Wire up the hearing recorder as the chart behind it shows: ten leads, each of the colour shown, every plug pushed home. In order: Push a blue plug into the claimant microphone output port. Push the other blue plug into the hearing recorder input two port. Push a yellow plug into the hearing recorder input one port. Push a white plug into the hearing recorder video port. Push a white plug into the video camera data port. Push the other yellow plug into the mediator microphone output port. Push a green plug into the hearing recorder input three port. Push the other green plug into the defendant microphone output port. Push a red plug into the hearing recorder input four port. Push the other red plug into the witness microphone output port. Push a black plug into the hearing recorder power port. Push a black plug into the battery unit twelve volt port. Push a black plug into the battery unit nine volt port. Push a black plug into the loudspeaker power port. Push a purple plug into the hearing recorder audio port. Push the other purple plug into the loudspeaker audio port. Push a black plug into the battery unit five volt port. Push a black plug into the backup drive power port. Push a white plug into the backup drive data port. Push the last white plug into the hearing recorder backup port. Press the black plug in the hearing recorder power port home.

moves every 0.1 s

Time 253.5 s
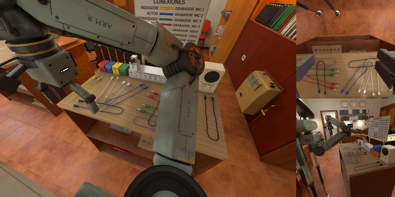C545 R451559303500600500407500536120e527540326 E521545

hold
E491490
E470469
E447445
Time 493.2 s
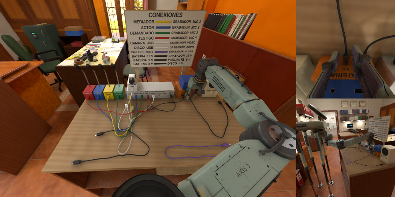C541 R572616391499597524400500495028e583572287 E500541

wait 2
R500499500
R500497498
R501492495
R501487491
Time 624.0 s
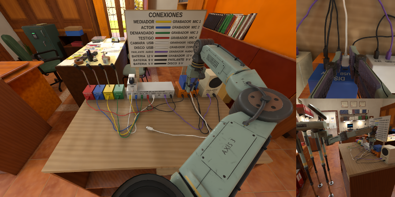C541 R567601389500600501400500491016e571554300 E500541

hold
hold
R500499500501500501500
R500499499502500501500
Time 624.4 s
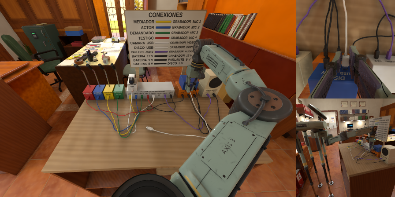C541 R567601389500600501400500491016e571554300 E500541

R500500499502500501500
R500501500502500501500
R500501500e500497497
hold
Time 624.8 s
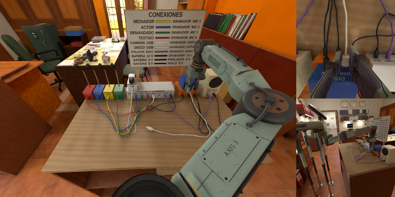C541 R567600389499600504400499491016e572553298 E500541

hold
hold
hold
R500500501
R500500502
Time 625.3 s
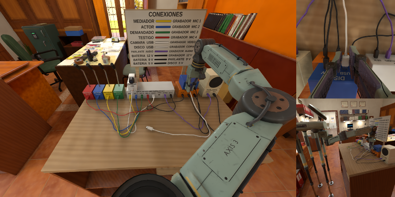C541 R567600389499600504400499491016e572552298 E500541

R500500503
R500500503
R499500503500500499500
hold
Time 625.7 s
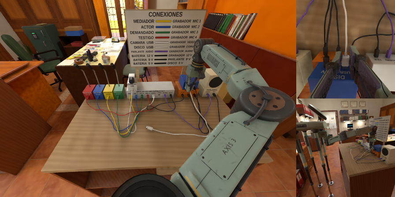C541 R567600390500600503400500491016e571553299 E500541

hold
hold
R500500503
R500501504
R499501506
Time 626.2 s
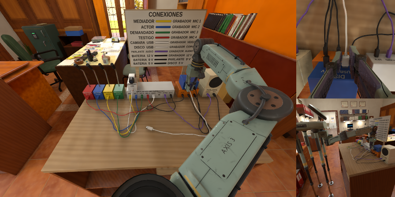C541 R567600391500600503400500491016e571553300 E500541

R499501507
R499501507
R499501507
R499502506
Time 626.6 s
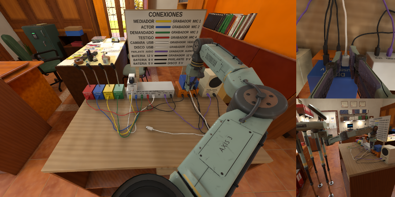C541 R567600392500600502400500491016e570553301 E500541

hold
R499502506
hold
hold
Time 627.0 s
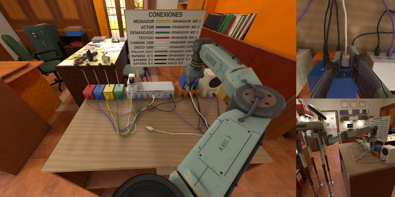C541 R567600392500600502400500491016e569553302 E500541

R499502505
R499502503
R499502501
R499501500
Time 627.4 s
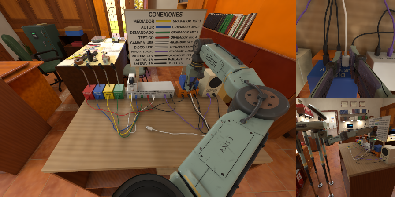C541 R567600392500600503400500491016e570553301 E500541

R499501499
hold
hold
R499501499499500501514
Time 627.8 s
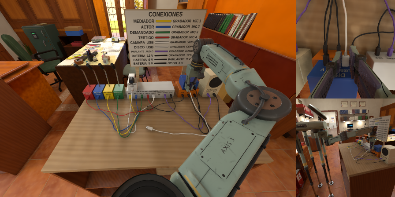C541 R567600391500600504400500491016e571553300 E500541

R499501498499500501512
hold
hold
hold
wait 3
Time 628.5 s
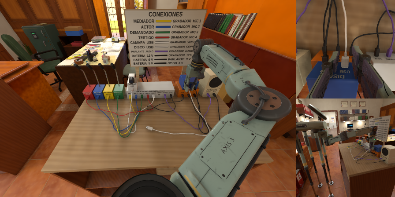C541 R567601391499600503400499491028e571553300 E500541

R500499500
R500497499
R500494496
R500488492
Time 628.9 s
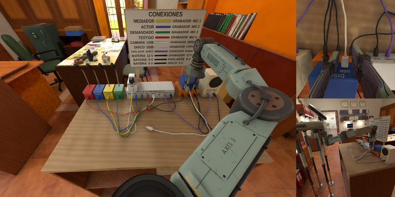C541 R567599390499600503400499491028e571553299 E500541

R499485488501498500500
R493487483501495500500
R487495479500492500500e509492480
R482501478500490501500
